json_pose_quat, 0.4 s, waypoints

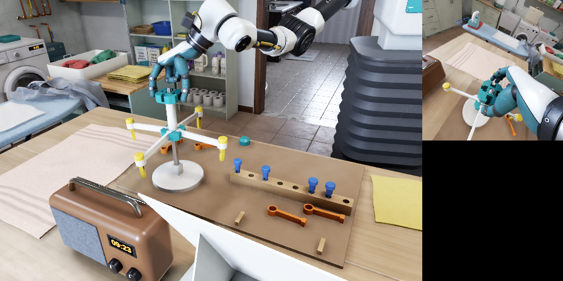R 534 -676 268, 30 -8 -95, -22 -98 2, 71, tips 15 4 124, 24 89 126, 6 89 125, -10 41 63, -21 39 56. Base. Camera 1239 -383 553, -84 -22 -49, -24 97 -4
{"arm": {"position": [0.534, -0.676, 0.268], "rotation": [0.025, 0.982, -0.107, 0.155], "gripper": 0.071, "thumb": [0.015, 0.004, 0.124], "index": [0.024, 0.089, 0.126], "middle": [0.006, 0.089, 0.125], "ring": [-0.010, 0.041, 0.063], "little": [-0.021, 0.039, 0.056]}, "base": [0.000, 0.000, 0.000]}

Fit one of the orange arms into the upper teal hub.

{"arm": {"position": [0.533, -0.676, 0.305], "index": [0.024, 0.090, 0.126], "middle": [0.006, 0.090, 0.125], "ring": [-0.010, 0.041, 0.065], "little": [-0.021, 0.039, 0.059]}}
